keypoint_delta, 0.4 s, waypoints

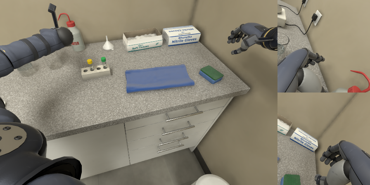R 370 302 519, -3 88 47, -6 -47 88, 33, tips 15 23 124, 21 70 125, 4 70 125, -12 71 121, -28 73 109. L -418 339 720, -9 35 93, 99 -6 11, 93, tips 15 9 124, 21 -98 127, 4 -102 125, -13 -103 121, -27 -98 105. Camera 1404, 0 74 67, 100 0 0

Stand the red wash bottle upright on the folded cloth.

R500500500500503496500498504t500500500i500500500m500501500r500499500l500500500 L546455523495488503503475509t500500500i500496499m500500500r500500500l499497498
